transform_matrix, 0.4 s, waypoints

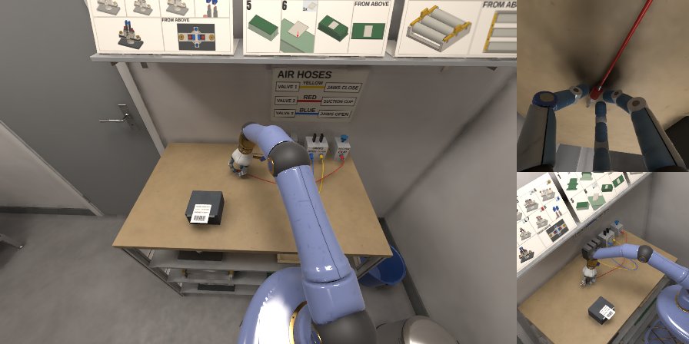R 652 276 23, 8 28 -96, -90 43 5, 20, tips 0 -32 147, 7 4 147, -14 4 148. Base. Camera 20 154 695, 68 3 -73, 4 -100 0
matrix: -0.423 -0.902 0.080 0.652 -0.860 0.428 0.276 0.276 -0.284 0.048 -0.958 0.023; gripper: 0.020; thumb: 0.000 -0.032 0.147; index: 0.007 0.004 0.147; middle: -0.014 0.004 0.148
base: 0.000 0.000 0.000

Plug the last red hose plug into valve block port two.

matrix: -0.424 -0.902 0.081 0.653 -0.860 0.429 0.276 0.275 -0.284 0.048 -0.958 0.014; gripper: 0.019; thumb: 0.000 -0.031 0.146
